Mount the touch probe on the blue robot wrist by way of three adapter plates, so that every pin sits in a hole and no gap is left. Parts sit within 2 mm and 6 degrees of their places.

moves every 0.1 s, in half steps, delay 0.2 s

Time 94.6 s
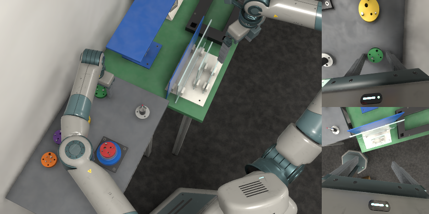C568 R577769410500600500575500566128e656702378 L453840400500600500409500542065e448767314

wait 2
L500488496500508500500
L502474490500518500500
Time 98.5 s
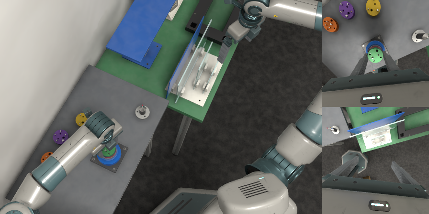C568 R577769410500600500575500566128e655703379 L466821334500600500571500570057e415758266

hold
L499504498500500500523
hold
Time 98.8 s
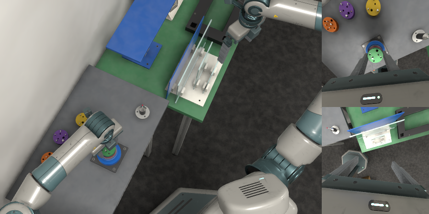C568 R577769410500600500575500566128e655703379 L466821334500600500571500570057e415758266

hold
hold
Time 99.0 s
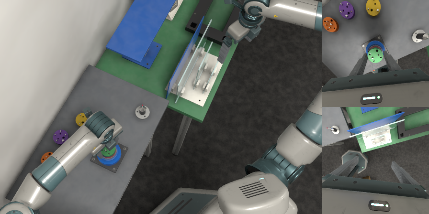C568 R577769410500600500575500566128e655703379 L466821334500600500571500570077e415758266

hold
hold
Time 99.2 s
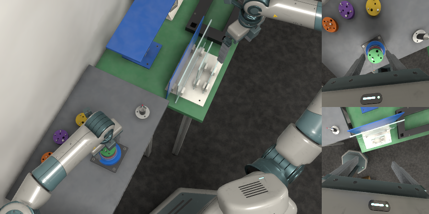C568 R576769410500600500575500566128e655703379 L466822334500600500571500570080e415758266

hold
hold
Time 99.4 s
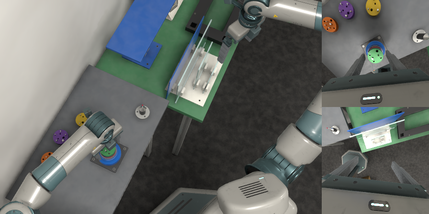C568 R577769410500600500575500566128e655703379 L466822334500600500571500570080e415758266

L498480496
L493464503
L469456530500496500500
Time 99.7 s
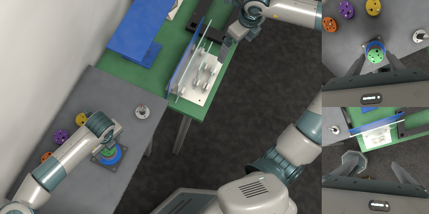C568 R577769410500600500575500566128e655703379 L466822334500600500571500570080e415758266

L444464562500488500500
L420488594500474500500e516494539
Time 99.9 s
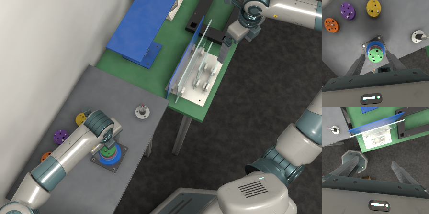C568 R577769410500600500575500566128e655703379 L465818334500600500571500570080e415757266

L407514610500462500500
L406540617500452500500
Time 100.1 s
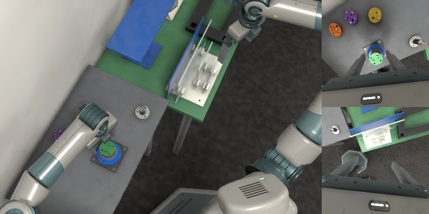C568 R577769410500600500575500566128e655703379 L461816340500600500569500573080e415756267

L409556614503446501500
L420572600503450501500
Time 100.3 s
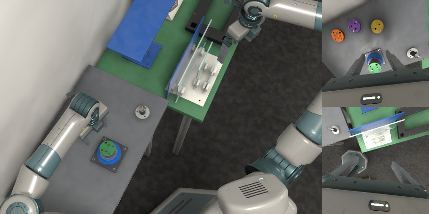C568 R577769410500600500575500566128e655703379 L453817349500600499560500580080e417756271

L434576581503458503500
L457568553502472504500
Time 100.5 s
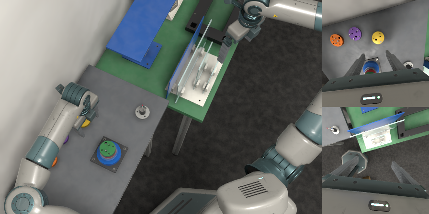C568 R576769410500600500575500566128e655703378 L446822359501600499547500588080e419758277

L475550528502482504500
L489528511
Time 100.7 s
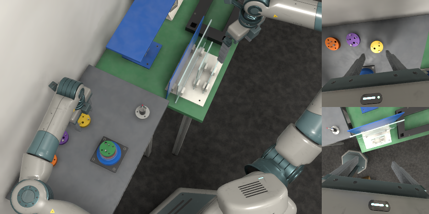C568 R577769410500600500575500566128e655703378 L440828366501600499537500593080e421762281

hold
L499504498
